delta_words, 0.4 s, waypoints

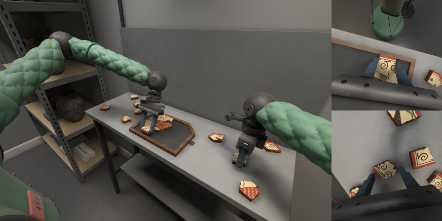R 271 442 402, -1 100 0, 65 0 76, 70. L -93 426 572, -24 91 -32, -81 -1 59, 47. Base. Camera 1286, -1 51 86, 100 2 0

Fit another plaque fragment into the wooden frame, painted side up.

R down 3 tipaway 0 L right 1 down 8 away 2 cw 2 close 9 B500500500
